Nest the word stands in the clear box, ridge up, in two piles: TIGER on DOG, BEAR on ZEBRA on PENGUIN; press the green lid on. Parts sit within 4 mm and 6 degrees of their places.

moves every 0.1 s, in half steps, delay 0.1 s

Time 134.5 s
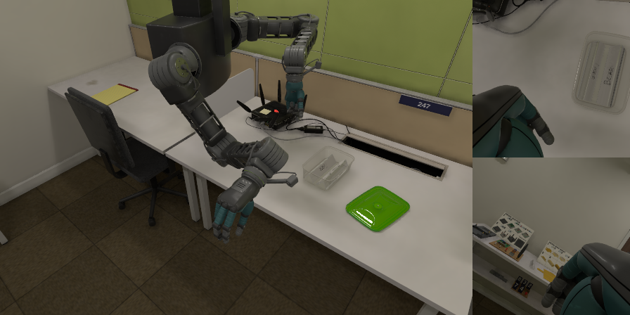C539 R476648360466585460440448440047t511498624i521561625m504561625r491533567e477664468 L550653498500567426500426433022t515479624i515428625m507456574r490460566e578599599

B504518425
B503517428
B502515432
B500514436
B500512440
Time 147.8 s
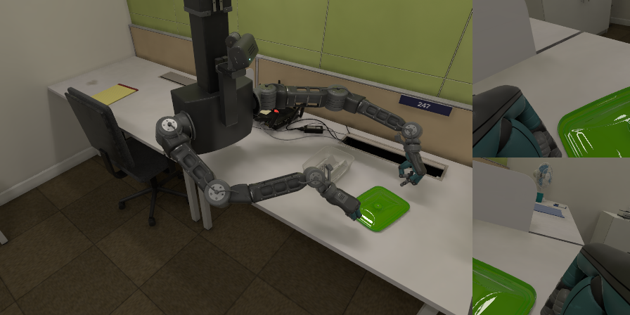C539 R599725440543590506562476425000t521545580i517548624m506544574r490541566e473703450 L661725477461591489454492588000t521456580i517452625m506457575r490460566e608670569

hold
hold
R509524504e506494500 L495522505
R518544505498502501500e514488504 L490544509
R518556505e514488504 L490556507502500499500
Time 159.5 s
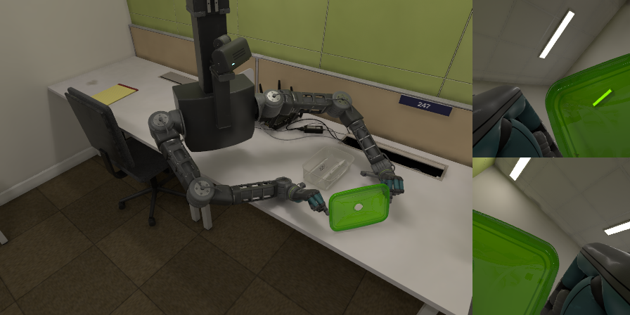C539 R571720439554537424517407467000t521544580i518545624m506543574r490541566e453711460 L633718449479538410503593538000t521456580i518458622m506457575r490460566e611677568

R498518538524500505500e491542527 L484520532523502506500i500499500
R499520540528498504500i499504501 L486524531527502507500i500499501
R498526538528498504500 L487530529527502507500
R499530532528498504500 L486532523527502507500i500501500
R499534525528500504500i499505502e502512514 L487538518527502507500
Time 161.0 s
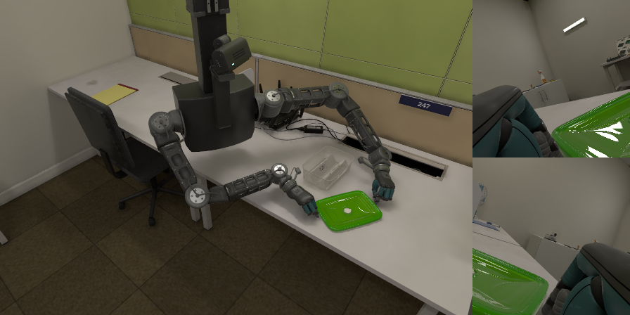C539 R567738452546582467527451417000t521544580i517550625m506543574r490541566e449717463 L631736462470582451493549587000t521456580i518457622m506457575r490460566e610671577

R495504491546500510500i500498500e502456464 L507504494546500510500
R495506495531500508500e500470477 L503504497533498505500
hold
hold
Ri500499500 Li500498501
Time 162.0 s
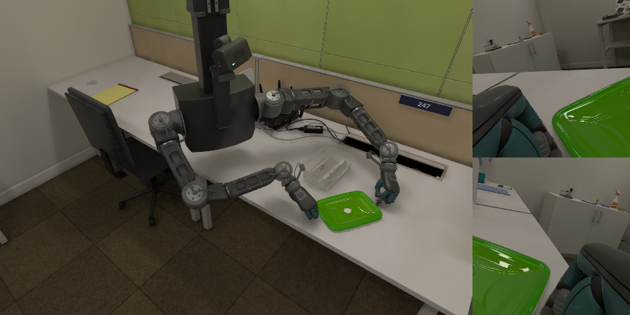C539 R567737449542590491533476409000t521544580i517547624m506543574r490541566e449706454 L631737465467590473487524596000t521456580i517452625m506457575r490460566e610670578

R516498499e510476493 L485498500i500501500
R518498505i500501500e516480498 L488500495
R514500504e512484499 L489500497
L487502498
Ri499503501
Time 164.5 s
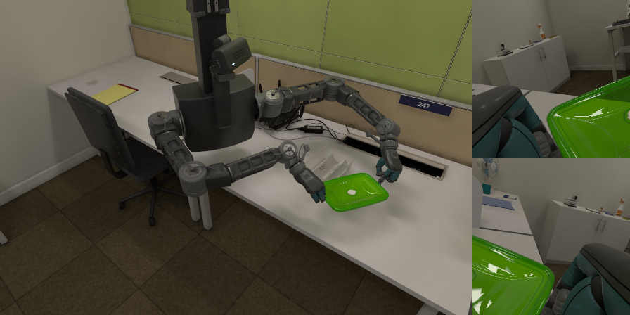C539 R569712448541591492535476409000t521544580i519541621m506543574r490541566e453679446 L629711466469591472483524596000t521456580i517453624m506457575r490460566e608666585

Li499495502
B500500501
Ri500502501 B502497507
B505492519
Li500498500 B508486534
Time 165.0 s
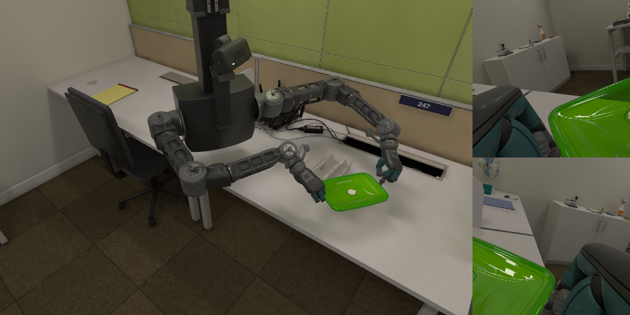C539 R569712448542591493536476410000t521544580i519539620m506543574r490541566e453679446 L630711466469591472483524596000t521456580i517449626m506457575r490460566e607666585

Ri499503501 B511480548
Ri499504502 Li500501500 B514474560
Ri499505502 B515468569
Ri499505502 Li501503499 B515464576
L485502492499504502500i500502500 B514462580
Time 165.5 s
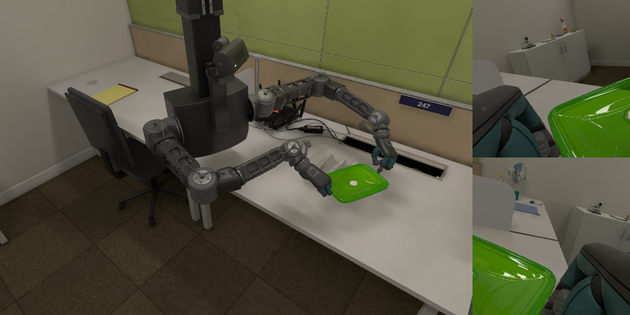C539 R578711459542591501553476418000t521544580i519540621m506543574r490541566e465679433 L634710489475591466464524590000t521456580i516448626m506457575r490460566e585666603

Li500502499 B513462581
Li501504499 B510462580
B506464575
Ri500501501 Li501504499 B504467568
B503472557
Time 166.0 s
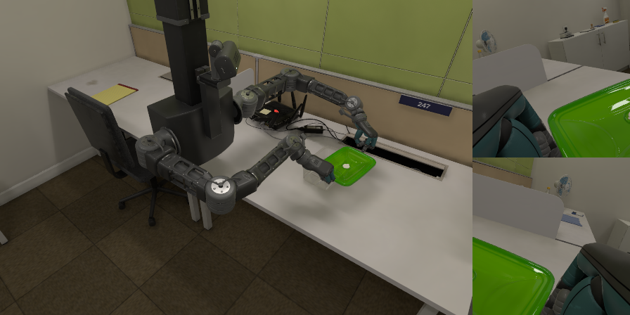C539 R581712479540591512573476436000t521544580i518542622m506543574r490541566e480679424 L627710522485591460441524577000t521456580i518454624m506457575r490460566e550666620

Ri500499500 Li500499500 B501478545
Li500497501 B499485532
Ri500501500 Li500498501 B499493517
hold
Ri499503501 Li500498501
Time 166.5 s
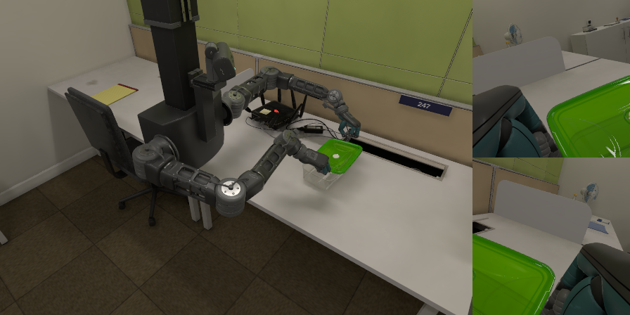C539 R579712489539591517580476445000t521544580i519540621m506543574r490541566e485679422 L619711538490591459432524570000t521456580i518454624m506457575r490460566e535666624

Li500497501
Li500497501
Li500497501
Ri500501500 Li500496501
hold
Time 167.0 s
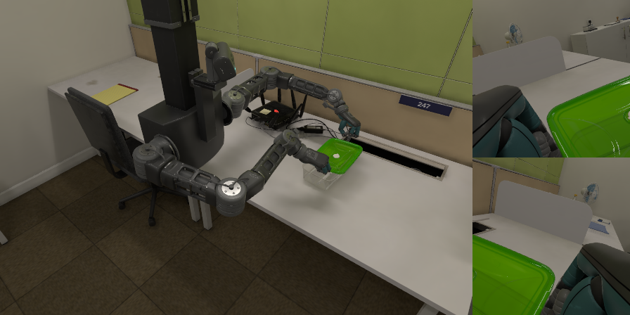C539 R580712489539591517580476445000t521544580i518542622m506543574r490541566e485679422 L620711538490591459433524570000t521456580i517453624m506457575r490460566e535666624

Ri500501500
Ri500500501
L491502490i499495502
Ri500499500
Ri500498499
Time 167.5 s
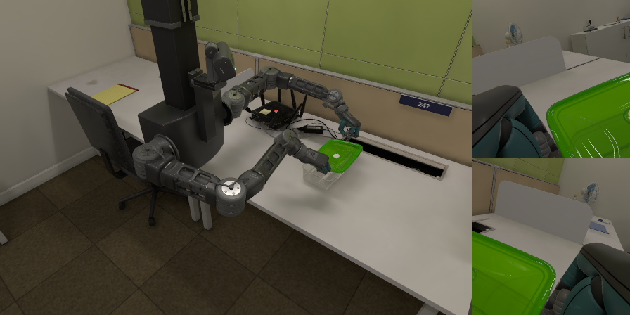C539 R580712489539591517580476445000t521544580i518542622m506543574r490541566e485679422 L620711538490591459433524570000t521456580i517452625m506457575r490460566e535666624

hold
Ri500501500 Li500498501
R497500511i500502500 L488504489
R478504519499504498500i499504501 L478508488499508502500
R461510524499510498500i499505502 L468512488499514502500i501502500
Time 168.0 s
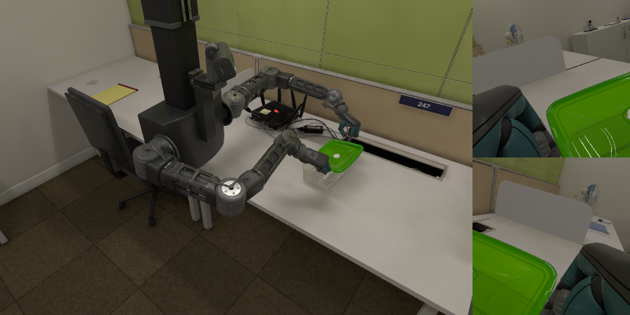C539 R579712489539591517580476445000t521544580i519539620m506543574r490541566e484680422 L619711538490591459433524570000t521456580i517449626m506457575r490460566e535666624

R454518530502512499500 L466520489500516500500
R463520525502510499500 L468522488500512500500i501502499
R480514518i500502501 L478518488499508502500
Ri500501501 Li500501500
Li500501500
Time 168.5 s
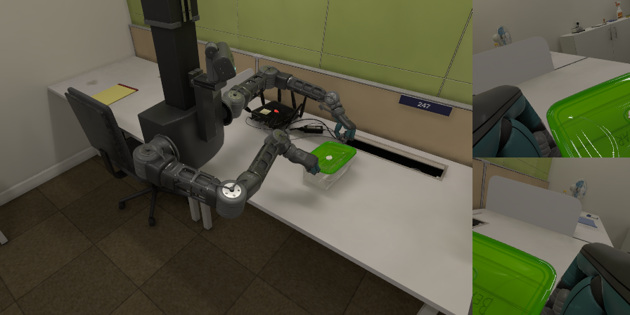C539 R570715493540591514575476439000t521544580i518541621m506543574r490541566e484682423 L614714538487591460438524575000t521456580i517452624m506457575r490460566e533665625

Ri500500501 Li500502500
Ri500501500 Li500501500
hold
Ri501497498
Ri500497498
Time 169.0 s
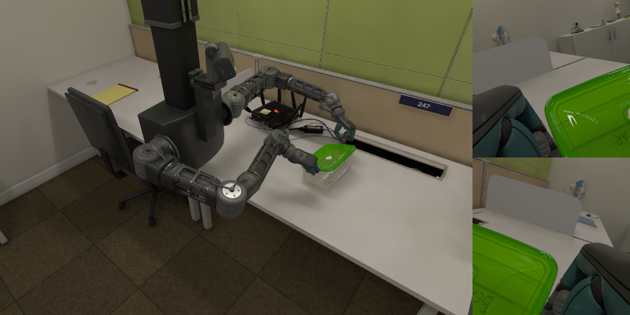C539 R570715493540591514575476439000t521543580i518542622m506543574r490541566e484682423 L614715538486591460438524575000t521456580i517454624m506457575r490460566e534665625

R506502507507500504500i500499499e501500502 L492504486504504507500i500498501
R507508502516500514500e501504502 L495510483513504517500
R510512499523500521500i500501500e499500498 L498514478521504523500
R512512499523498521500e498490492 L500516477521502523500
R509506502518500513500i499502500e501484496 L497510482516502518500
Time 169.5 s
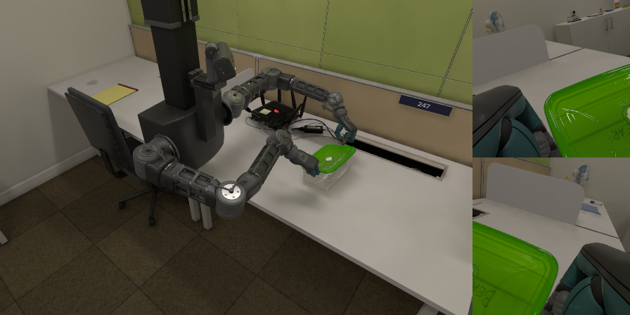C539 R571718492531592523577490437000t521543581i518542622m506543574r490541566e484682422 L615716537477592469437510577000t521456580i517453624m506457575r490460566e539667621

Ri499502501 L492506486i500498501
Ri499503501
R505498509502498499500
Ri499503501
Ri499503501
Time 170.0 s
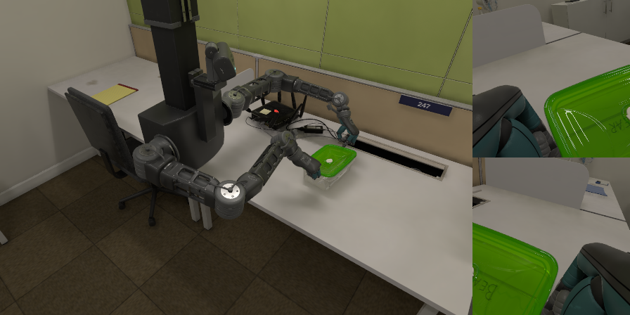C539 R571718492526592528577498436000t521544580i518544623m506543574r490541566e484681421 L615717536472592474436502577000t521456580i517451625m506457575r490460566e541668619

Ri499504501
Ri499505501
R505500509 L491502490501504502500i500501500
R503504512505498503500e504496505 L489508491504502505500
R503510512508498506500i499506502e503494503 L488514493507502509500
R505510509508498506500e503492503 L488516493507502510500
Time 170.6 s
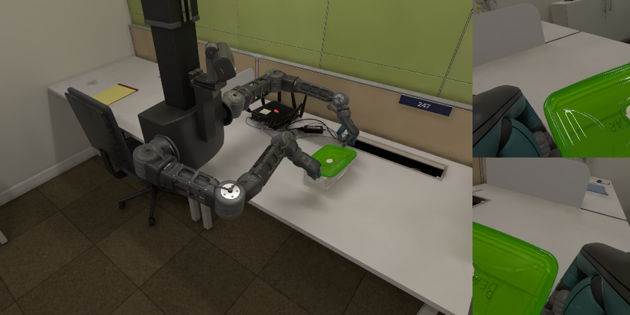C539 R570719492524592530577500437000t521544580i518545624m506543574r490541566e484680421 L615718537471593476436500577000t521456580i517453624m506457575r490460566e541668619

R507510509508498506500i499506502e503492503 L491514490507502509500
R506508507507498504500i499506501e503494503 L492512488505502509500
R506508507507498504500 L494512485504502507500
R506510507507498504500i499504501 L494512485507502509500i500498501
R505512509508500506500 L492512488507502509500
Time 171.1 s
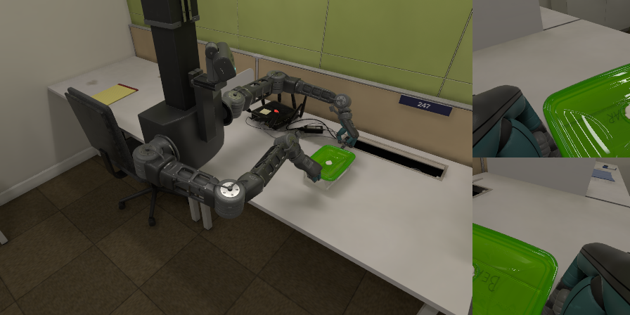C539 R571722492519592535577508437000t521544580i517547624m506543574r490541566e483679420 L615721537466592481436492576000t521456580i517454624m506457575r490460566e544669617

R503510510505500505500 L491510490504504507500i500497501
hold
R503506510502498499500 L491504492501502502500
R503502510 L491502490
hold
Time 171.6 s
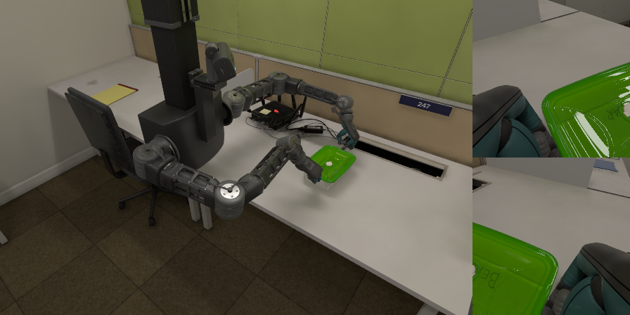C539 R571723492517591538577512437000t521544580i517548625m506543574r490541566e483680420 L615722537463591484436488576000t521456580i517452624m506457575r490460566e545670615

hold
R500502508496498493500 L491502492493502496500
R498500507487498485500 L490502495486502487500
R493500506479498477500 L491502498477500477500
R493500504471498471500 L493500504471500473500
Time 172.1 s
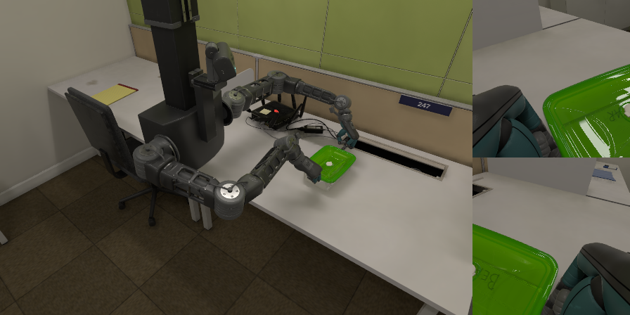C539 R571723491524592531578501437000t521544580i517549625m506543574r490541566e483680420 L615722537470592476436499577000t521456580i517453624m506457575r490460566e542669619

R492500502471498471500e502508506 L498500507471500471500
R494500500476498474500e497528505 L500500508474500476500
R495494497484500482500i499503501e495534504 L502494506483500484500
R500484500491500492500i500501500e497522503 L501482502491498492500
R505474503i500498499e502508506 L499474498i500501500
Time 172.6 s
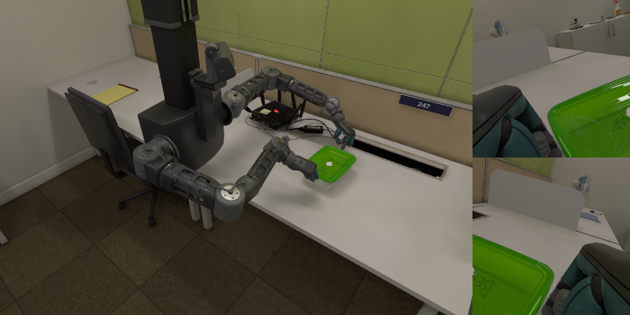C539 R570721491540590515576476440000t521544580i517551626m506543574r490541566e483684421 L615721537486590460438524575000t521456580i517451625m506457575r490460566e535666624

R505474505e504498505 L497472497
R512480511i500497499e508492512 L491480490
R518492520i500499500 L479492479
R520502519 L479506479
R512512511 L490512488
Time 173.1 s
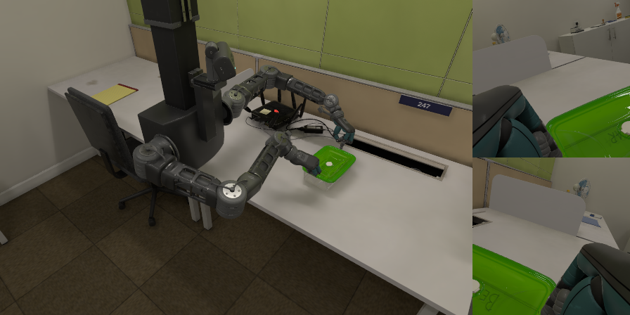C539 R573718494540591515577476440000t521544580i517548625m506543574r490541566e484683423 L612717534486590460438524575000t521456580i518453624m506457575r490460566e534665625

R503516503 L498516499
R500518500 L500516500
R498516499 L498516501
L498516501
R496514499 Li499497501
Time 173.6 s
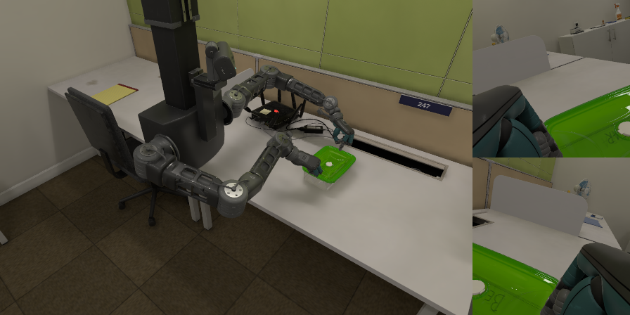C539 R574719495541590515576475440000t521544580i517547624m506543574r490541566e485684425 L612718534487590459438525574000t521456580i518455624m506457575r490460566e534665625

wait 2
R496504499i500502501 L497506503i498495502
R493496496 L498496507
R481496485 L511496518i498494502
R473500472e484498467 L524500526i499498501
R481516476e486502473 L522516519i500501500
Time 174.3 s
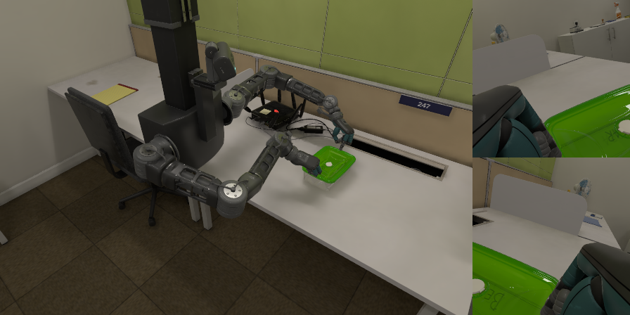C539 R572719493540590515577476440000t521544580i518548625m506543574r490541566e483684422 L613718536486590460438524574000t521456580i517449625m506457575r490460566e534665625

R493530491i499500500 L508530506i500503499
R505528509 L492526494
R511528516 L484512488i500501500
R509528518
L488502493
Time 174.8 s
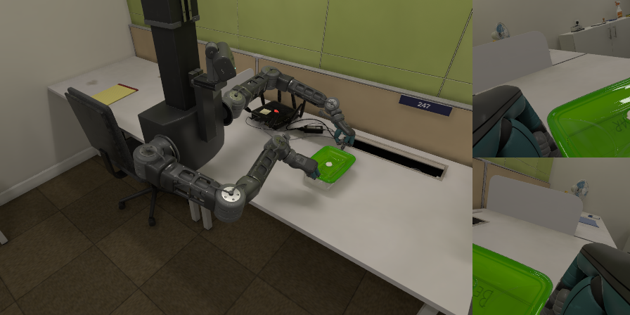C539 R571719490542590514576475440000t521544580i518544623m506543574r490541566e483685421 L615722536487590459437524574000t521456580i517453624m506457575r490460566e535666624

Ri499505502
hold
Ri499505502
R499526511 L490498493
R499520511i499505502 L490492493
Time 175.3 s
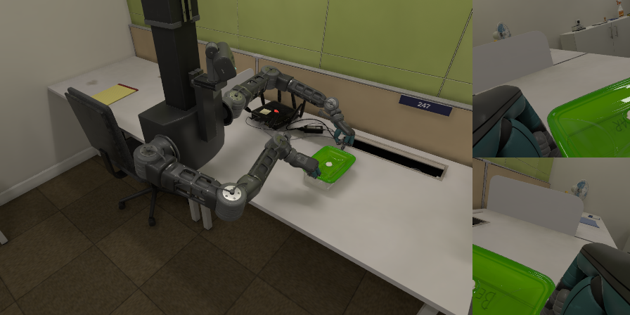C539 R572719491541590514576475440000t521544580i518546624m506543574r490541566e483685422 L615722536487591460437524574000t521456580i517452624m506457575r490460566e534666624

R499516511i499506502 L490490493
L490492495
hold
Ri499504501
hold
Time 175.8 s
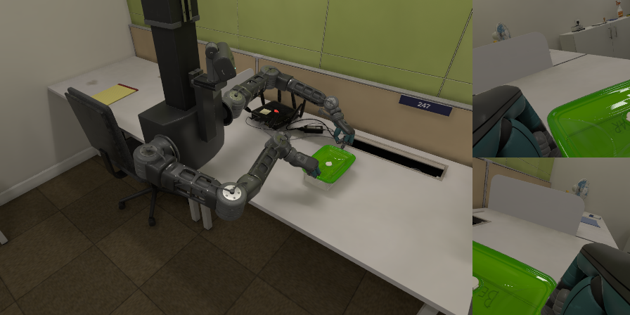C539 R572719492541590514576475440000t521544580i517549625m506543574r490541566e484684423 L614720536487591460437524574000t521456580i517452625m506457575r490460566e534665625

L494502493i500501500
R499522502 L496508495
R496528501 L498512499
R490528495 L501510504i500499500
R482526488 L505504511
R477512479i499504501e490498480 L511488518
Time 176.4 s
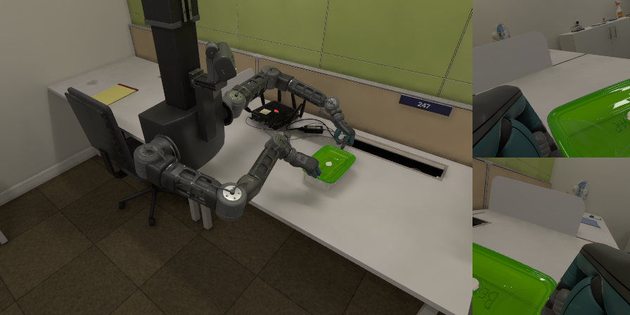C539 R571719492542590515576475440000t521544580i517548625m506543574r490541566e483685421 L615721537486590459438524574000t521456580i518454624m506457575r490460566e535666624

R475490478e489488476 L516468520
R477454477e490474474 L521440523i500498501
R479420477e490466472 L523416523
R481398478i500499500e493456477 L523400521
R482396480e494454481 L520398517
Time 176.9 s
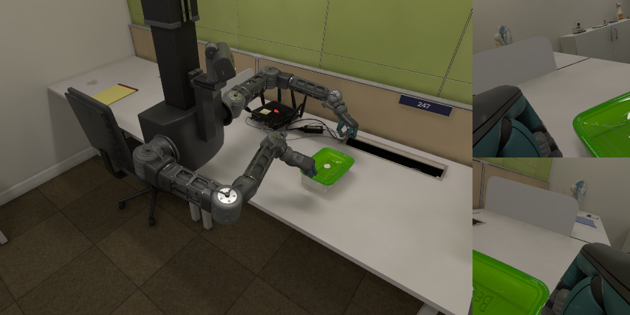C539 R566709486540590515576476440000t521544580i517549625m506543574r490541566e480679415 L619708542486590459438524574000t521456580i518453624m506457575r490460566e535665624

R484412486i500499500e496460487 L515414515
R488436489e498472492 L510436512
R494464493e499482496 L506464507
hold
hold
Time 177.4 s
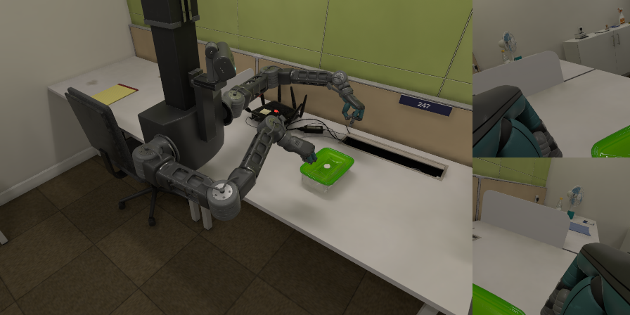C539 R563692483540590515577476440000t521544580i517547624m506543574r490541566e480672413 L622692545486591460438524574000t521456580i518452624m506457575r490460566e536664623

hold
hold
hold
L500500500
R501502502
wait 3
R502524499 L491524490500502500500
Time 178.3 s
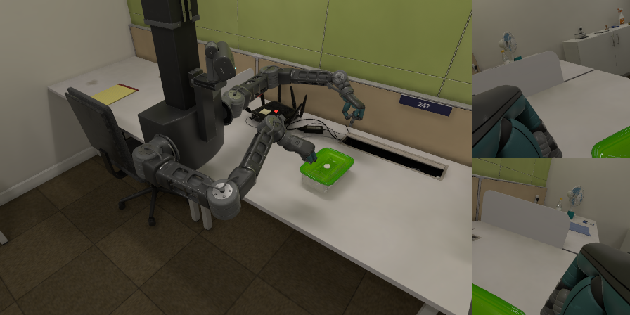C539 R563693484540591515577476440000t521544580i517547624m506543574r490541566e480672413 L622692545486590460438524574000t521456580i518452624m506457575r490460566e536664623

R502552501 L482552480
R501580502500502500500 L473582470
R499592502e493540498 L472594468
R501596502e494538502 L472596468500502500500
R505590505e498534507 L475590472
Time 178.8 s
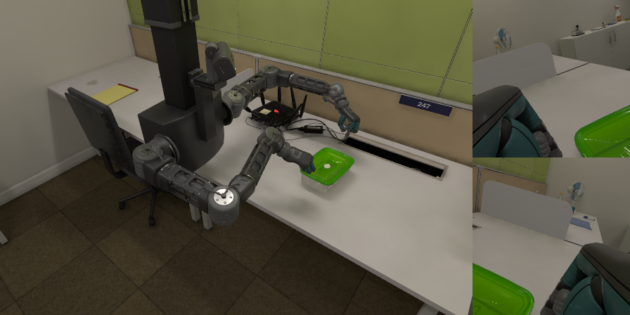C539 R563711484540591514576476440000t521544580i517547624m506543574r490541566e479681413 L617710538486590460439524575000t521456580i518452624m506457575r490460566e535665624

R511574509 L479574477
R515556515 L482556482
R515530515 L485530485
R515512515 L487512485
R514500513 L487502485
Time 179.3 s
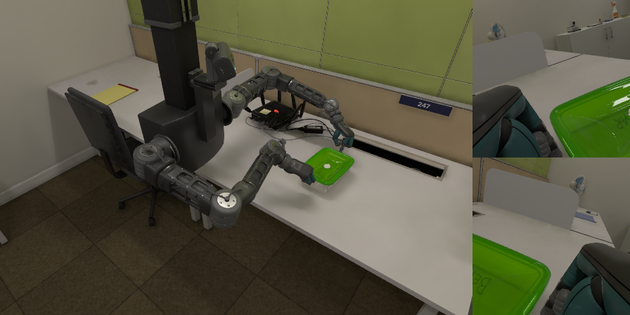C539 R566723487540590515576476440000t521544580i517547624m506543574r490541566e480686417 L612722533485590460439524576000t521456580i518452624m506457575r490460566e535666624

R513500511 L488500487
R509500508 Li499499500
hold
Ri500503501
hold
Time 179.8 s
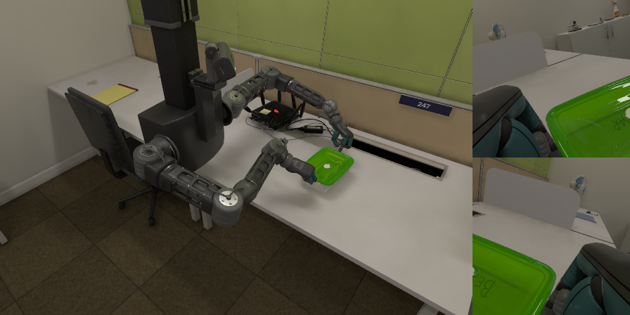C539 R568723488540591514576476439000t521544580i517546624m506543574r490541566e481686418 L611722533486591460439524575000t521456580i518454624m506457575r490460566e535665624

hold
R503490510i499504501 L493492490
R503484510 L493486490
R505484509 L493486491
Ri499504501 Li499496501
Ri499505501
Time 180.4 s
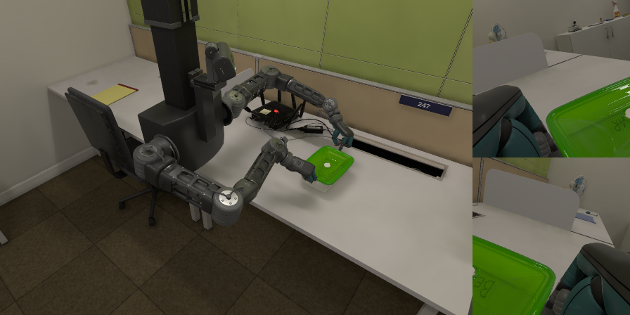C539 R568722488540591514576476439000t521544580i517547624m506543574r490541566e481686418 L611720533486591460438524575000t521456580i518455624m506457575r490460566e535665624

hold
Li499495502
Ri499505502
R502500508 L493502490i499495502
R502506506i500503501 L495510491i499495501
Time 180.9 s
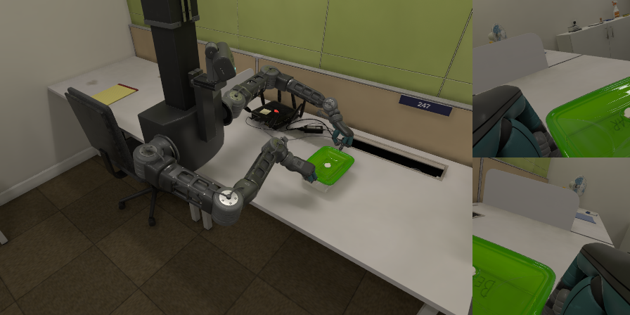C539 R567722488540591514576476439000t521544580i516552626m506543574r490541566e481686418 L611720533486591460438524575000t521456580i517452624m506457575r490460566e535665624

R499508502i500502500 L498512494
R493504496 L504506501i499496501
R487492489i500499500e494490485 L511492509
R482478482i500499500 L518478518i500499501
R479454477i500498499 L521454523i500503499
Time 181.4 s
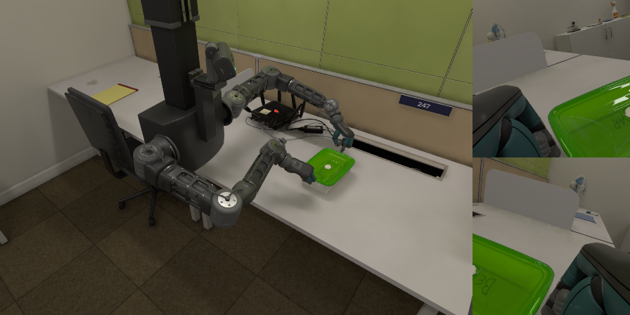C539 R565721486540590514576476439000t521544580i517551625m506543574r490541566e479685415 L613720534485590460439524576000t521456580i516448626m506457575r490460566e535666624

R477428477 L523428523i501504499
R477406477500502500500e490460474 L523406523
R480396481e494450479 L521396521i500502499
R484404482i500502501e496452485 L518402518i500501500e506502498
R486422487e497464490 L514422513
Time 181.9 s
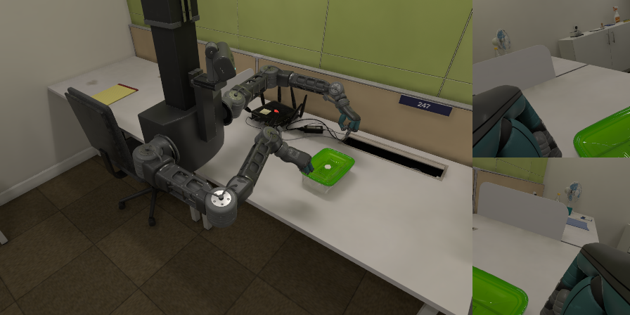C539 R560699481541590514575476439000t521544580i518546624m506543574r490541566e477676410 L619699540486590460439524575000t521456580i517452624m506457575r490460566e535664624

R490450493e498476494 L509448508i500501500
R495476495 Li500501500
R499494498
hold
hold
hold
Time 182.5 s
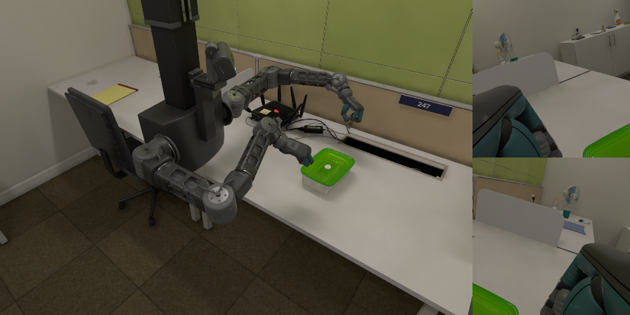C539 R559693479540590514575476439000t521544580i518548625m506543574r490541566e477672409 L620692541486591460439524576000t521456580i517453624m506457575r490460566e536665623

hold
hold
hold
hold
L500498500
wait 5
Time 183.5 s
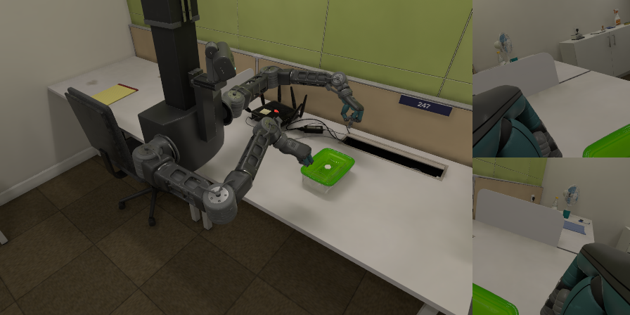C539 R559693480540590514575476439000t521544580i518548625m506543574r490541566e477672409 L620692541486591460439524576000t521456580i517453624m506457575r490460566e536665623

hold
hold
hold
hold
hold
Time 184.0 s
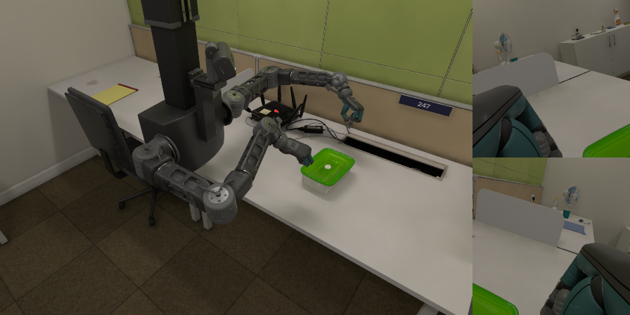C539 R559693480540590514575476439000t521544580i518548625m506543574r490541566e477672409 L620692541486591460439524576000t521456580i517453624m506457575r490460566e536665623

done
